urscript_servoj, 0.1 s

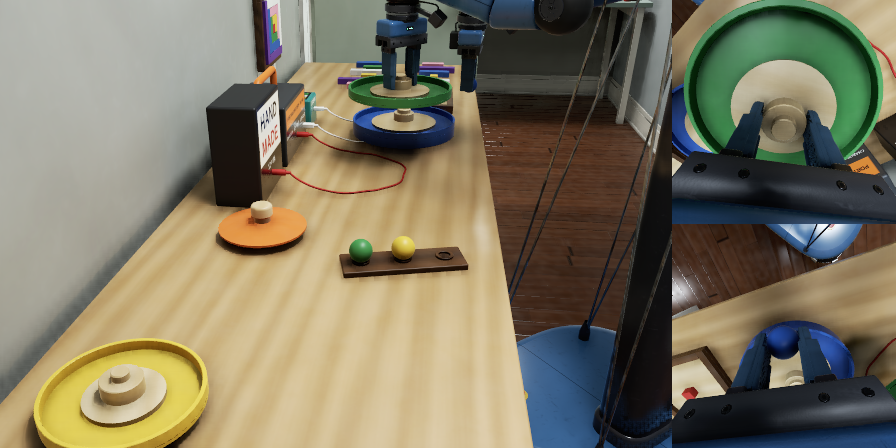R joints -45 13 81 0 -95 2, 393 90 129, 0 0 -100, -68 73 0, 34. L joints 20 -10 116 0 -106 -17, 353 311 174, 0 0 -100, -6 100 0, 47. Torso joints 845. Base. Camera -703 1090 495, 77 -45 -44, -51 -86 -1
servoj([-0.7806, 0.2310, 1.4200, -0.0024, -1.6496, 0.0287]) # right
rq_move(163) # right
servoj([0.3448, -0.1734, 2.0220, -0.0011, -1.8508, -0.2882]) # left
rq_move(128) # left
set_torso([0.845])
set_base([0.000, 0.000, 0.0000])

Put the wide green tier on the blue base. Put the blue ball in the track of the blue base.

rq_move(189) # right
servoj([0.3436, -0.1733, 2.0241, -0.0004, -1.8525, -0.2867]) # left
rq_move(157) # left
set_base([0.000, 0.000, -0.0003])
